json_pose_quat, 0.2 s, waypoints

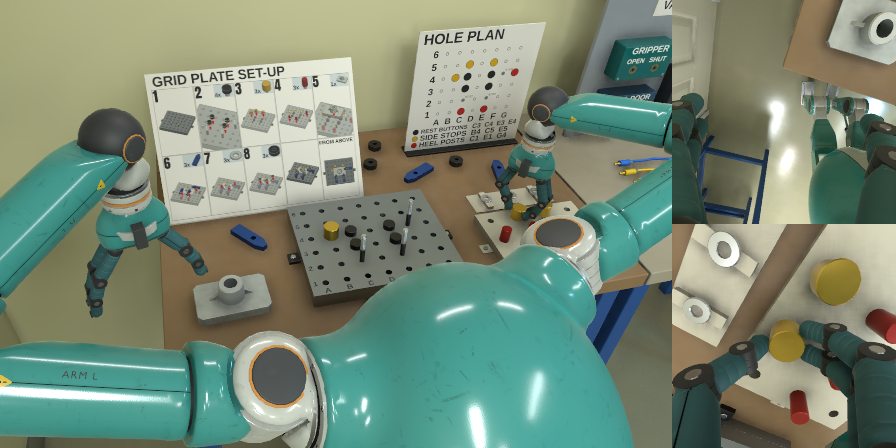R 352 -452 42, -1 0 -100, -92 -39 1, 24, tips 0 -20 146, 12 21 147, -12 21 147. L 339 298 189, 0 1 -100, 0 -100 -1, 126, tips 0 75 145, 12 -74 147, -12 -74 147. Base. Camera -269 360 787, 65 -39 -65, -49 -87 3
{"right": {"position": [0.352, -0.452, 0.042], "rotation": [0.004, 0.834, -0.552, -0.004], "gripper": 0.024, "thumb": [0.000, -0.020, 0.146], "index": [0.012, 0.021, 0.147], "middle": [-0.012, 0.021, 0.147]}, "left": {"position": [0.339, 0.298, 0.189], "rotation": [0.003, -1.000, 0.000, 0.000], "gripper": 0.126, "thumb": [0.000, 0.075, 0.145], "index": [0.012, -0.074, 0.147], "middle": [-0.012, -0.074, 0.147]}, "base": [0.000, 0.000, 0.000]}

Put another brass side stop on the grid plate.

{"right": {"position": [0.352, -0.452, 0.054], "rotation": [0.002, 0.830, -0.557, -0.003], "gripper": 0.007, "thumb": [0.000, -0.009, 0.142], "index": [0.012, 0.014, 0.144], "middle": [-0.012, 0.013, 0.144]}, "left": {"rotation": [0.000, -1.000, -0.001, 0.000]}}
